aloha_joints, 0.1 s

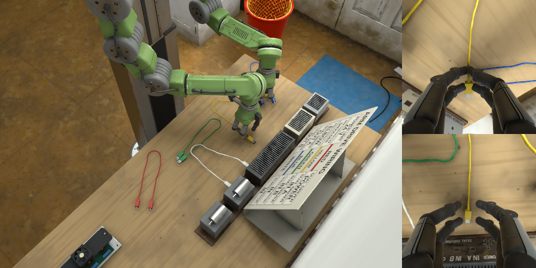R joints -34 -2 15 82 141 116 89, 394 13 47, 1 0 -100, 5 100 0, 24, tips 18 -20 146, 18 20 147, -18 20 147, -18 -20 146. L joints -4 -20 12 104 140 118 98, 348 180 49, 2 1 -100, -69 72 -1, 0, tips 19 2 147, 18 -7 147, -18 -12 146, -18 13 145. Torso joints 845. Base. Camera 790 -643 1240, -36 38 -85, 75 66 -3
[-0.076, -0.345, 0.212, 1.820, 2.441, 2.056, 1.716, 0.00, 0.019, 0.002, 0.147, 0.018, -0.007, 0.147, -0.018, -0.012, 0.146, -0.018, 0.013, 0.145, -0.598, -0.037, 0.269, 1.427, 2.459, 2.020, 1.546, 0.19, 0.018, -0.020, 0.146, 0.018, 0.020, 0.147, -0.018, 0.020, 0.147, -0.018, -0.020, 0.146, 0.845, 0.000, 0.000, 0.000]

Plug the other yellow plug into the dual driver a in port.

[-0.076, -0.345, 0.212, 1.820, 2.441, 2.056, 1.716, 0.00, 0.019, -0.032, 0.120, 0.018, 0.039, 0.108, -0.018, 0.031, 0.113, -0.018, -0.030, 0.114, -0.591, -0.006, 0.229, 1.387, 2.494, 1.952, 1.653, 0.19, 0.018, -0.020, 0.146, 0.018, 0.020, 0.147, -0.018, 0.020, 0.147, -0.018, -0.020, 0.147, 0.845, 0.000, 0.000, 0.000]
